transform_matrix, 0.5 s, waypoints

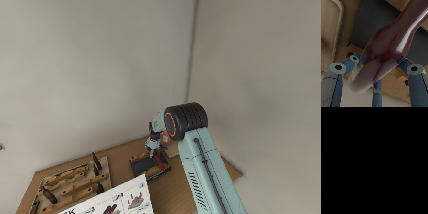R 616 -55 99, 26 0 -97, 0 100 0, 67, tips 0 -38 154, 30 26 152, -36 29 153. Base. Camera 51 168 743, 80 -41 -44, -45 -89 0
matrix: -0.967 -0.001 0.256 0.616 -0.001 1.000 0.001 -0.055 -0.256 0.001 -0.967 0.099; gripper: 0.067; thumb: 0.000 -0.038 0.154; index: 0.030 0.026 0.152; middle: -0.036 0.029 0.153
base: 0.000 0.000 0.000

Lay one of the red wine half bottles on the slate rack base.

matrix: -0.966 -0.002 0.257 0.615 -0.002 1.000 0.000 -0.054 -0.257 0.000 -0.966 0.081; gripper: 0.052; thumb: 0.000 -0.010 0.147; index: 0.020 0.009 0.148; middle: -0.021 0.008 0.150
